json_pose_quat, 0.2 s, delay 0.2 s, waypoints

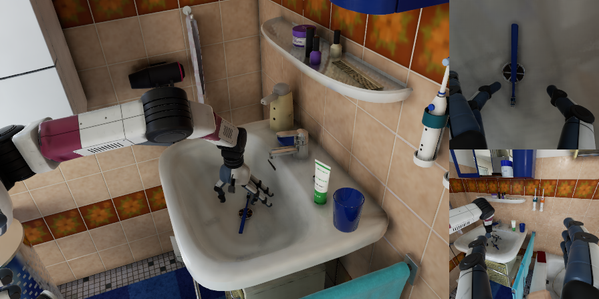R 438 11 535, 47 88 -7, 88 -46 10, 126, tips 0 -75 145, 23 74 147, 0 74 147, -23 74 147. L 388 651 50, 0 0 -100, -96 -27 0, 79, tips 0 49 145, 23 -103 129, 0 -48 146, -23 -103 129. Camera 825 -94 846, -43 70 -57, 88 47 -10
{"right": {"position": [0.438, 0.011, 0.535], "rotation": [0.322, -0.608, -0.407, -0.601], "gripper": 0.126, "thumb": [0.000, -0.075, 0.145], "index": [0.023, 0.074, 0.147], "middle": [0.000, 0.074, 0.147], "ring": [-0.023, 0.074, 0.147]}, "left": {"position": [0.388, 0.651, 0.050], "rotation": [0.002, 0.798, -0.603, -0.001], "gripper": 0.079, "thumb": [0.000, 0.049, 0.145], "index": [0.023, -0.103, 0.129], "middle": [0.000, -0.048, 0.146], "ring": [-0.023, -0.103, 0.129]}}

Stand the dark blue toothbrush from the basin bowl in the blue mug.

{"right": {"position": [0.439, 0.010, 0.535]}, "left": {"position": [0.388, 0.651, 0.046], "rotation": [-0.001, 0.798, -0.603, 0.001], "index": [0.023, -0.103, 0.128], "middle": [0.000, -0.049, 0.147], "ring": [-0.023, -0.103, 0.128]}}
